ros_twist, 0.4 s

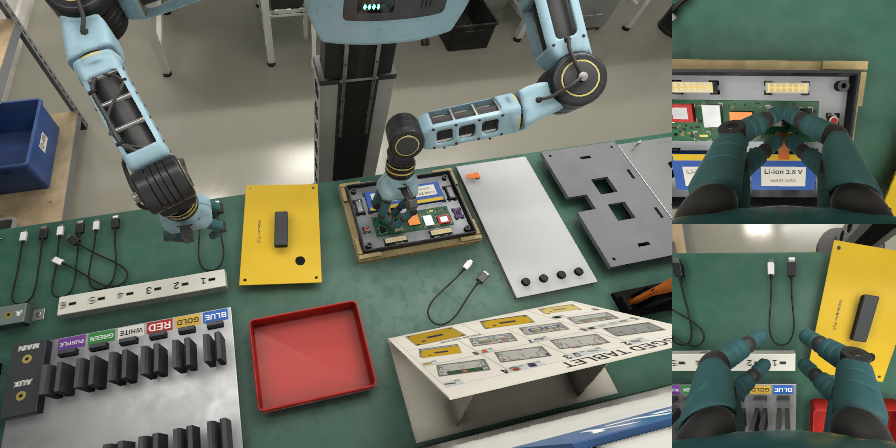R 361 -423 941, -25 -1 -97, -2 100 0, 31, tips 19 -24 131, 19 24 131, -19 24 131, -19 -24 131. L 352 -10 848, 24 0 -97, 1 -100 0, 0, tips 18 4 129, 19 -5 130, -19 -8 130, -19 9 130. Base. Camera 797 -270 1631, -49 14 -86, 20 98 5

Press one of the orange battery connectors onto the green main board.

right_twist: {linear: {x: 0.000, y: 0.000, z: 0.000}, angular: {x: 0.00, y: 0.00, z: 0.00}}
right_gripper: {position: 0.031}
right_thumb: {thumb_x: 0.000, thumb_y: 0.000, thumb_z: 0.000}
right_index: {index_x: 0.000, index_y: 0.000, index_z: 0.000}
right_middle: {middle_x: 0.000, middle_y: 0.000, middle_z: 0.000}
right_ring: {ring_x: 0.000, ring_y: 0.000, ring_z: 0.000}
left_twist: {linear: {x: 0.000, y: 0.000, z: 0.000}, angular: {x: 0.00, y: 0.00, z: 0.00}}
left_gripper: {position: 0.020}
left_thumb: {thumb_x: 0.000, thumb_y: 0.061, thumb_z: 0.023}
left_index: {index_x: 0.000, index_y: -0.081, index_z: 0.038}
left_middle: {middle_x: 0.000, middle_y: -0.082, middle_z: 0.036}
left_ring: {ring_x: 0.000, ring_y: 0.079, ring_z: 0.036}
cmd_vel: {linear: {x: 0.000, y: 0.000}, angular: {z: 0.000}}
